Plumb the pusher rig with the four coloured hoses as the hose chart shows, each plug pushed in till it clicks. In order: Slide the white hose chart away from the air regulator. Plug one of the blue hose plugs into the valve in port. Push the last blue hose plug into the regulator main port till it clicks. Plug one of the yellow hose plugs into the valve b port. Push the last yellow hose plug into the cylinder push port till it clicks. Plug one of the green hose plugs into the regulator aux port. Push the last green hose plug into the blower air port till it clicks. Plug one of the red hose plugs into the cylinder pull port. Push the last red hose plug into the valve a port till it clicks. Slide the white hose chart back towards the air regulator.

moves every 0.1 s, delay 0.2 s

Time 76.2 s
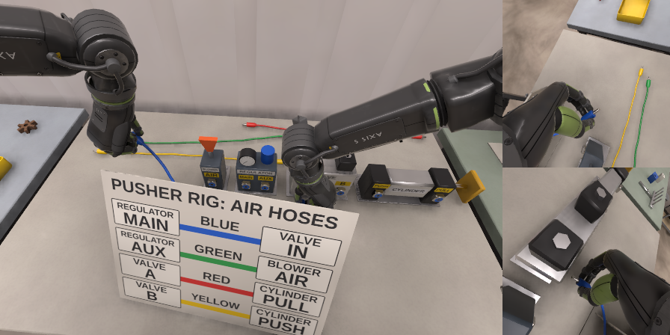C553 R533638327469595500595531493010t515535624i524559625m506560625r490543556l478542551e583542310 L440593340513585551566455560009t515464624i523439625m506440625r490457556l478458551e397520287

hold
hold
hold
hold
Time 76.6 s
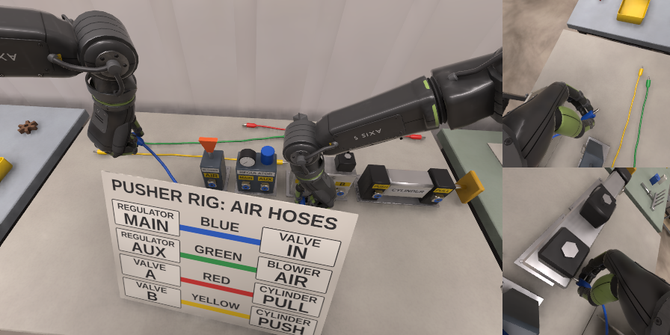C553 R533638327469595499595531494010t515535624i524559625m506560625r490543556l478542551e582541310 L440593340513585551566455560009t515464624i523439625m506440625r490457556l478458551e397520287

hold
R500499501
R500499502
R500499503
R501499503
R501499503
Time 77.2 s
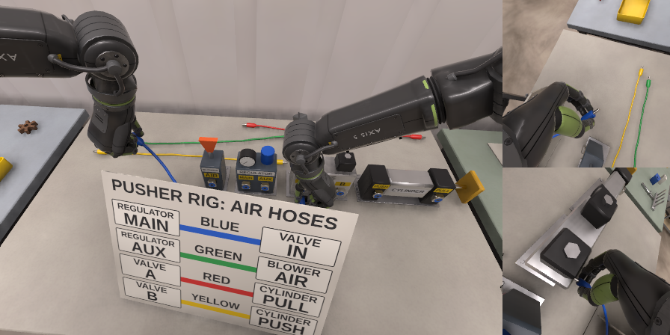C553 R533638328469595499595531494010t515535624i524559625m506560625r490543556l478542551e582541310 L440593340513585551566455560009t515464624i523439625m506440625r490457556l478458551e397520287

R501499504
hold
hold
Rt505528488m499487494
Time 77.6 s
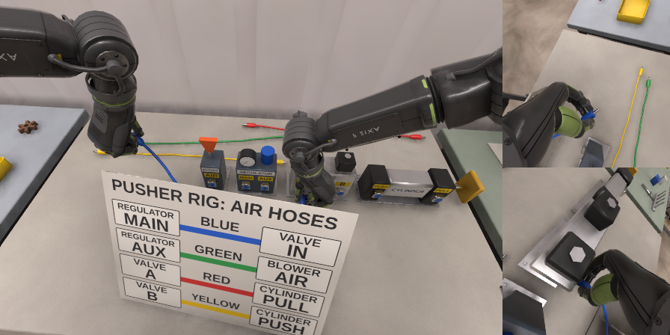C553 R534638330469595499595531494009t514535624i524559625m506560625r490543556l478542551e582542310 L440593340513585551566455560009t515464624i523439625m506440625r490457556l478458551e397520287

hold
hold
hold
hold
hold
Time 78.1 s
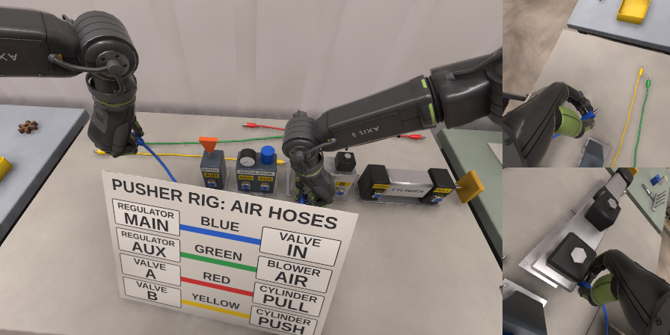C553 R534638330469595499595531494009t514535624i524559625m505560625r490543556l478542551e582542310 L440593340513585551566455560009t515464624i523439625m506440625r490457556l478458551e397520287

hold
R500498503 Lt501473488i499512496
R500498504
R500498505
R500498506
R500497507
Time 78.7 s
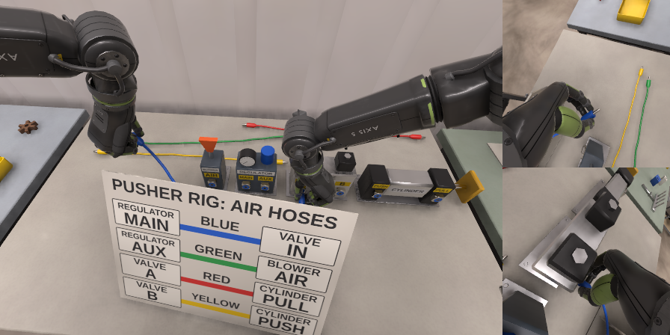C553 R533638331469595499595531494009t514535624i523559625m505560625r490543556l478542551e582542311 L440593340513585551566455560010t514464624i524440625m506440625r490457556l478458551e397520288

hold
R500498503
hold
hold
R500498501t503515495i499493497m500493497
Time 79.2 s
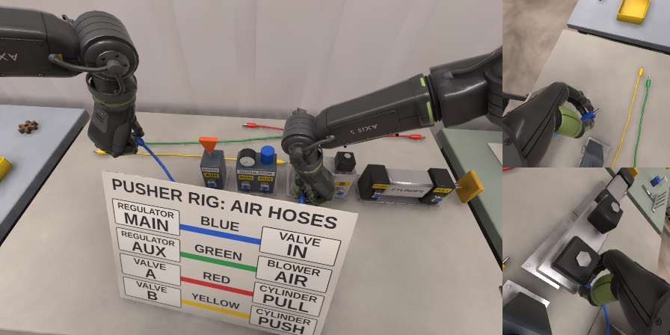C553 R534638332469595499595531494009t514535624i523560625m505560625r490543556l478542551e582542311 L440593340513585551566455560010t514464624i524440625m506440625r490457556l478458551e397520288

R501499499t501500500i500499500m500499500
R501499499t500498500i500502500m500502500
R500499498t500496500i500504500m500504500
R500499494t500495500i500506500m500506500r500499502l500499501
R500500490m501504500r501497503l501498505
